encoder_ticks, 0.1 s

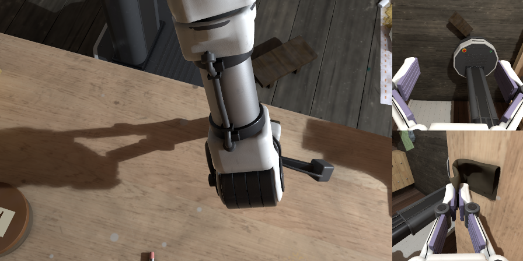R joints 98 58 65 17 -67 -67, 398 -554 935, -1 69 -73, 0 -73 -69, 3. L joints 130 0 64 0 -65 0, 680 247 1250, 0 0 -100, 0 -100 0, 96. Torso joints 842. Camera 392 -875 1558, -13 41 -90, 95 30 0
3165,2704,2788,2242,1280,1281,3,3526,2049,2779,2046,1304,2048,96,842

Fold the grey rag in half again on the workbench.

3054,2674,2676,2360,1142,1230,4,3526,2049,2780,2046,1303,2048,96,842
